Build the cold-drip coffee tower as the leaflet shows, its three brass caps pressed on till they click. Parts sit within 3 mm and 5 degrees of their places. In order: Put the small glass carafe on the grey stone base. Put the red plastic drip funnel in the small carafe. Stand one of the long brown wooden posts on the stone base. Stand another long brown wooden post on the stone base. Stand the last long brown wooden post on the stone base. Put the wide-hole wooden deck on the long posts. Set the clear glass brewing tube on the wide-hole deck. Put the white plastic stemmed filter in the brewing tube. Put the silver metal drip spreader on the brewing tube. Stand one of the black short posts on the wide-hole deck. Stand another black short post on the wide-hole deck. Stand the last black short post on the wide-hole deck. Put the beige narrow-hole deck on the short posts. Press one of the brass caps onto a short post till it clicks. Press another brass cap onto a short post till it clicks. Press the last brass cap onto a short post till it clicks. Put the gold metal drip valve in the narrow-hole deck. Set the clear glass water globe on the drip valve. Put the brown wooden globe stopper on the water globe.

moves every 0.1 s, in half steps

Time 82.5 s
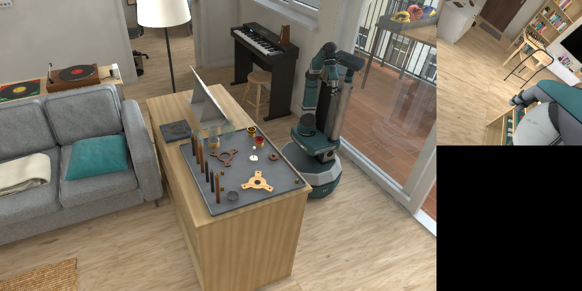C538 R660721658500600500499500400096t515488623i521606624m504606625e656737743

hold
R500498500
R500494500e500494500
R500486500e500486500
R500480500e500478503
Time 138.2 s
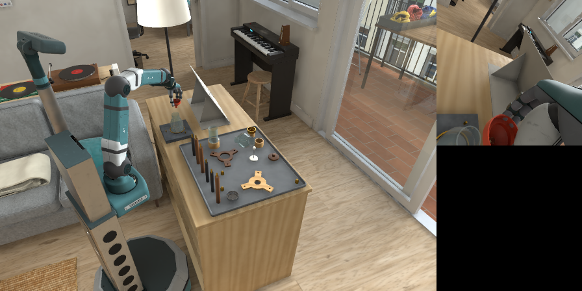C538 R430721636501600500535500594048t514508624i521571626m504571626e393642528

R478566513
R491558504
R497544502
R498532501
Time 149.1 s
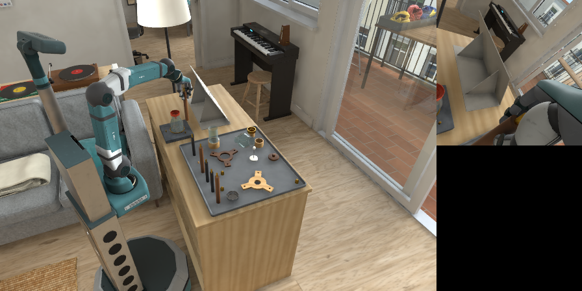C538 R449693602500600499557501582011t515532624i521560626m504556625e385636503

R462502595503484500500
R461502598503484500500
R461500598500484500500
R463500597500484500500
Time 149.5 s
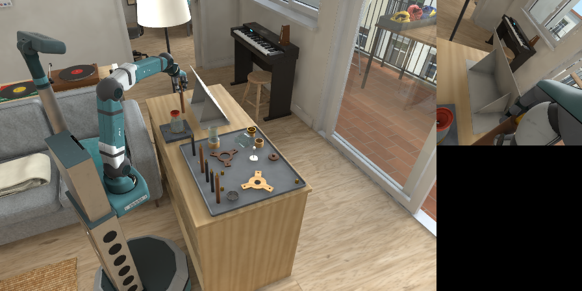C538 R442693621500600499547501588011t515532624i521560626m504556625e390638516

R463500594502486499500
R463500590503488500500t501517494
R463502590503488500500
R464508591502488499500
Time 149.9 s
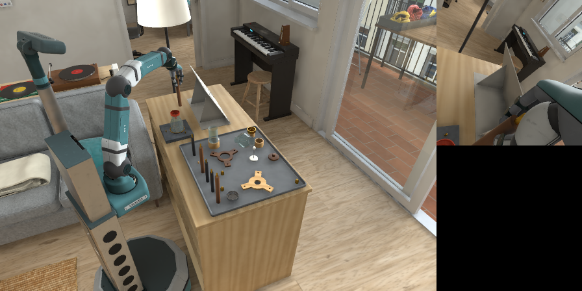C538 R435693640500600500538500593011t514532624i521560626m504556625e394643530

R467528582500490500500
R475556562500492500500
R485578537
R494592519t502515495i500487495
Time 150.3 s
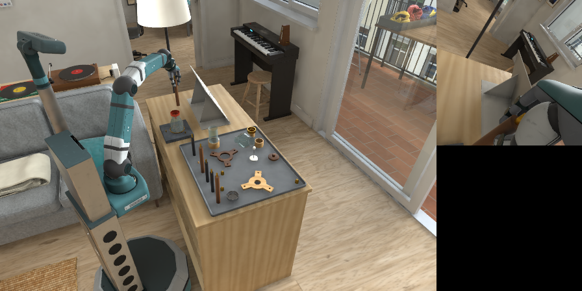C538 R430703653500600499532501595011t514532624i521560626m504556625e396649541

R499590506t502517495i500486495
R503586500502500499500
R502572499
R502560499t501512497i498490496m500498499
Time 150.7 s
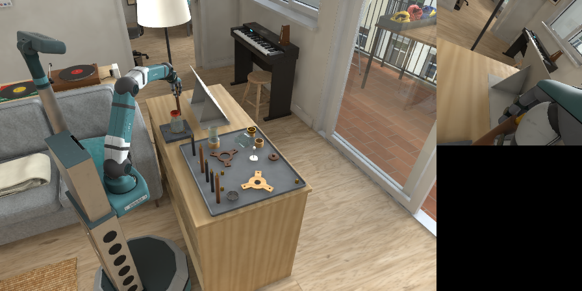C538 R430721654500600500532500595011t514532624i522559625m505556625e396651543

R499546498
R499534498
R500520500t503512496
hold
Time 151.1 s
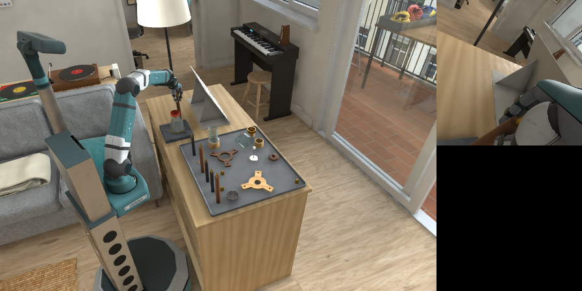C538 R430728654500600500532500595011t514531624i521559625m504556625e397652545

hold
hold
R499504498503502500500
R498510497504504502500
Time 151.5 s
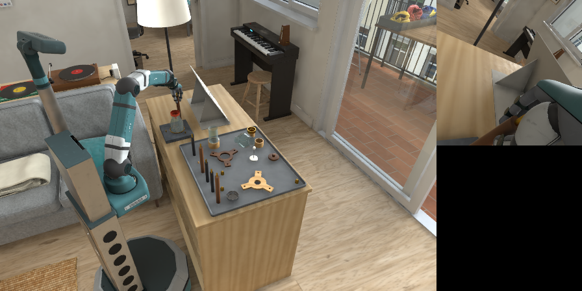C538 R430729654500600500532500595011t514531624i521559625m504556625e397652545

R497512495505506504500
R499512496505506504500
R500508497
hold
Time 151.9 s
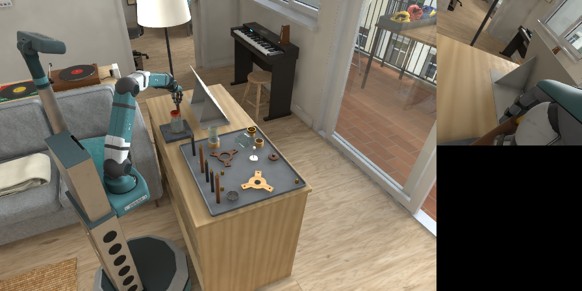C538 R430731653498600503536497593011t514531624i521559625m504556625e397651544

hold
hold
R501502502
R502504503
R501506502
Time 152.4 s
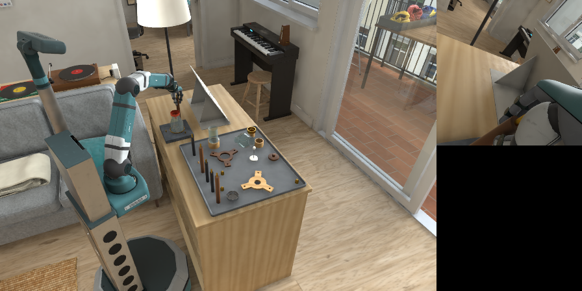C538 R430732654498600503536498593011t514531624i521559625m504556625e397651544

R500506500
R500508500
R500508500
R500508500
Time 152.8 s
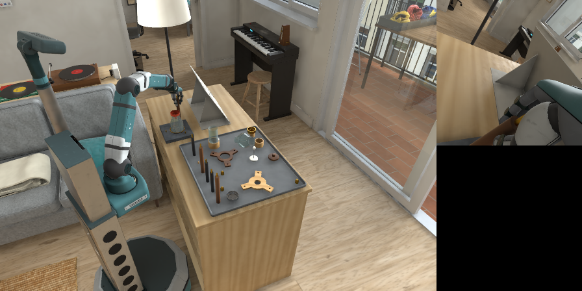C538 R430734654498600503536498593011t514531624i521559625m504556625e397652545

R500508500
R500508500
R500508500
hold
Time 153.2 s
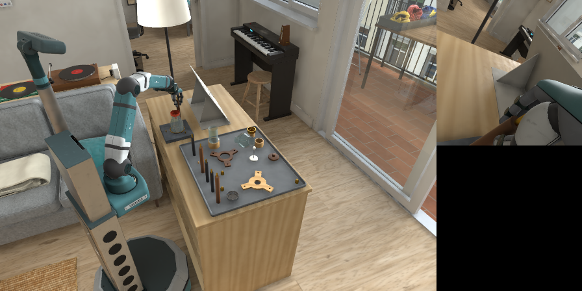C538 R430735654498600503536497593011t514531624i521559625m504556625e397652545

R500502500
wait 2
Rt501506499i500495499m500499500
Rt500501500i500500501m500500501
Rt500498500i500502500m500502500
Rt500496500i500504500m500504500
Rt500490499i500511499m500514499
Rt501485500i500515500m500516500
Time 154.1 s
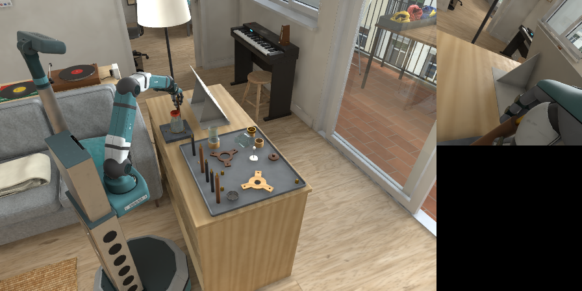C538 R430736654498600503536498593021t514527624i521564625m504561625e397652546

Rt501491500i500511500m500514500
hold
Rt500501500
hold
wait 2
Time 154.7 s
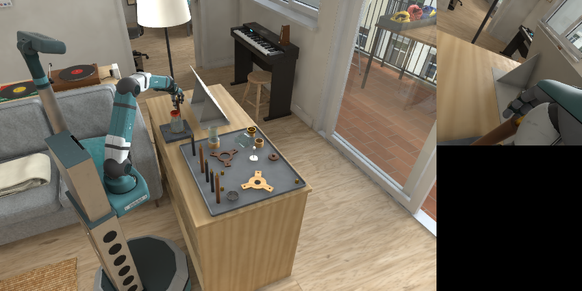C538 R430736654498600503536498593042t515518624i521575625m504575625e397652546

R500488500
R500474500
R500456497
R500442497
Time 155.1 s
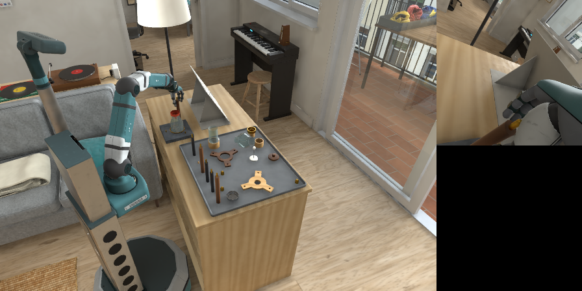C538 R430731654498600503536497593042t515518624i521575625m504575625e397651544

R502428499
R500422497500500500500
R506420484500502500500
R512426465500504500500
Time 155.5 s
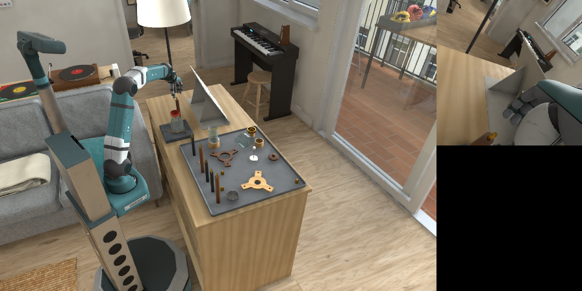C538 R430716652498600504536497593042t515518624i521575625m504575625e395648540

R524452440500506500500
R532484419497510500500
R536500409497512500500
R538500405497512500500
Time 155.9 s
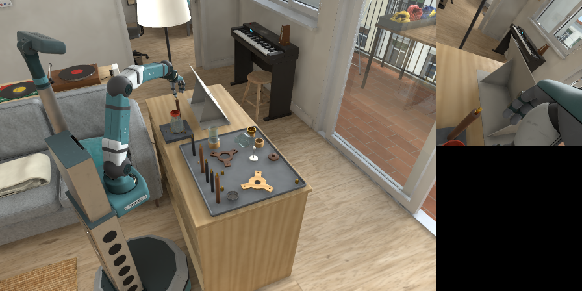C538 R436710638499600503542498591042t515518624i521575625m504575625e393642528

R538498405499512498500
R538500405497514500500
R537502406497514500500
R538502408497516500500
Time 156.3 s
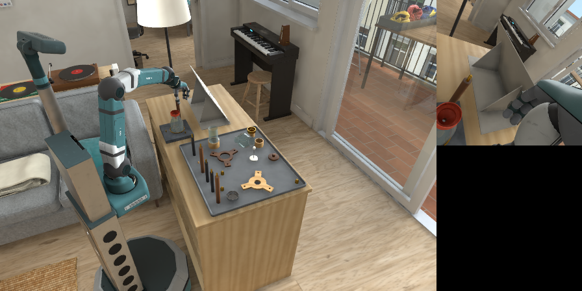C538 R443710618499600503551498586042t515518624i521575625m504575625e390638514

R539502409497516500500
R541502408497518500500
R540500406497518500500
R538500405497518500500
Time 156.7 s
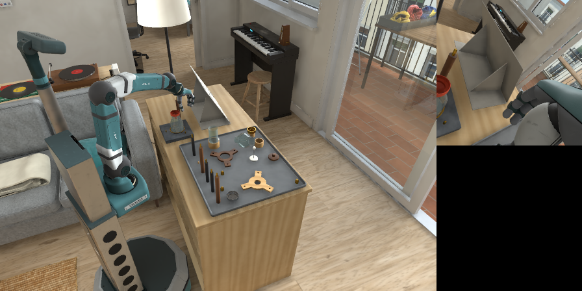C538 R450710600500600503561498579042t515518624i521575625m504575625e385636504

R537502403497520500500
R539502402497522500500
R539500399497522500500
R538500398497522500500
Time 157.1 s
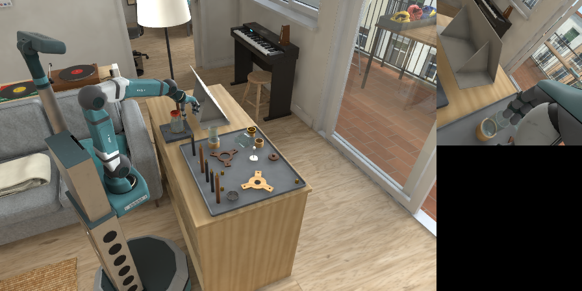C538 R456710580500600502572499570042t515518624i521575625m504575625e378636495

R539502399497524500500
R539502399497524500500
R539504399497526500500
R538504400497526500500
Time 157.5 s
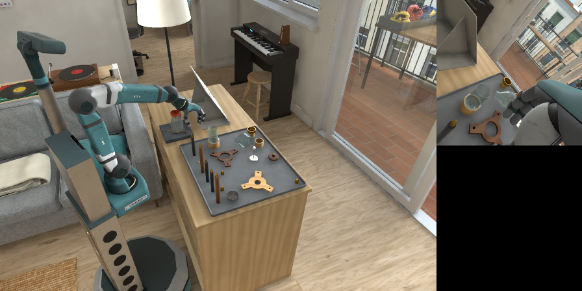C538 R463711560500600501583499556042t515518624i521575625m504575625e371637491

R537512403497526500500
R537524410497524500500
R530550435498518501500
R519574460498510501500
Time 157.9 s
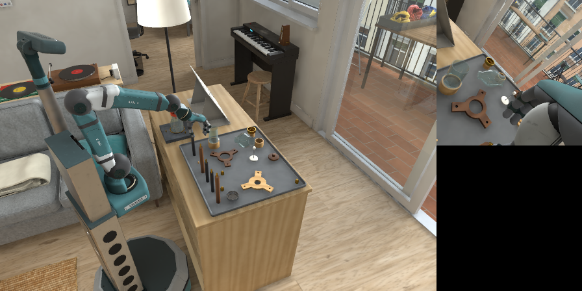C538 R469716544500600501591500542042t515518624i521575625m504575625e368637492

R511584480
R505580489
R502568496
R502558499
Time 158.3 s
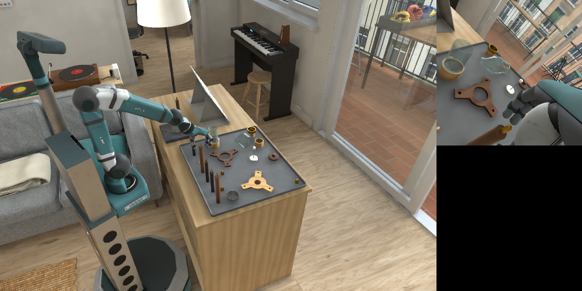C538 R470732542500600500591500541042t515518624i521575625m504575625e375636496

R502544499
R502530499
R500516500
hold
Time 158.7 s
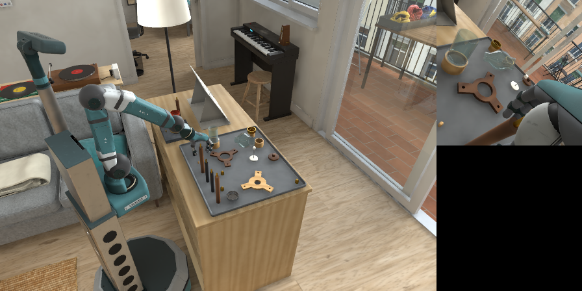C538 R470739542500600500591500541042t515518624i521575625m504575625e379636498

R500500500
hold
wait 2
Rt500505500i500495500m500496500
hold
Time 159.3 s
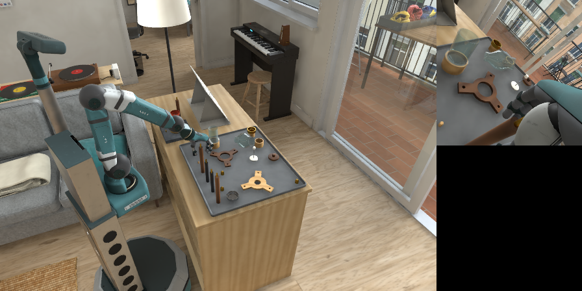C538 R470739542500600500591500541038t515520624i521573625m504574625e379636498

Rt500505500i500495500m500496500
Rt500504500i500495500m500496500
Rt500504500i500495500m500496500
Ri500495500m500496500
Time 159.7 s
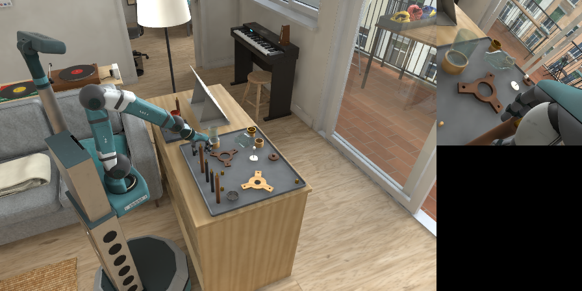C538 R470739542500600500591500541027t515525624i521567626m504569625e379636498

Rt500504500i500494500m500496500
Rt500504500i500495500m500496500
Rt500504500i500494500m500496500
Rt500504500i500494500m500496500
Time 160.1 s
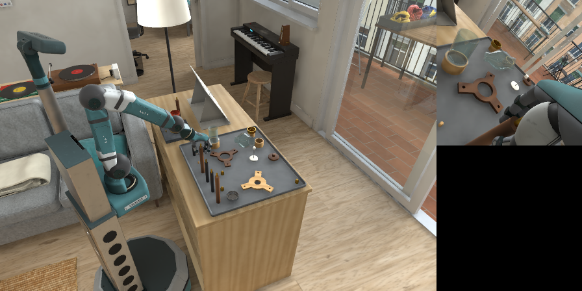C538 R470739542500600500591500541018t515529624i521561626m504564625e379636498

Rt500499500i500498500m500496501
Rm500496501
Ri500500499m500495500
Rm500494500
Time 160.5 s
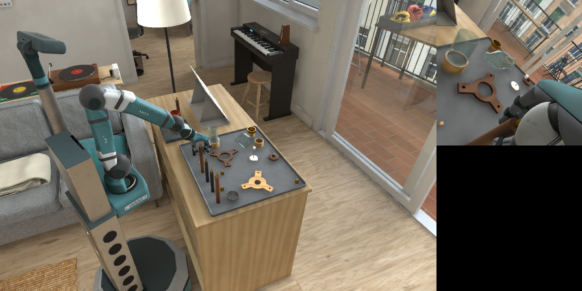C538 R470739542500600500591500541017t515528624i522560626m504559626e379636498

Rm500494500
Rm500495500
Rt500502500m500499499
R500494500t500507499i499497499m500499499
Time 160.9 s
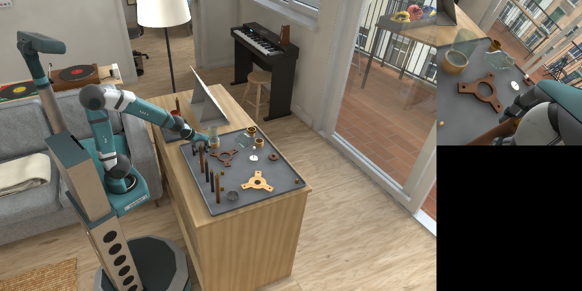C538 R470739542500600500591500541014t515528625i522560625m504554625e379636498

R500482500t501511498i499495499m500499499
R501464502t501511497i499493498m500498499
R501448502t501511496i500492497m500497498
R500434500t501511497i500491497m500496498
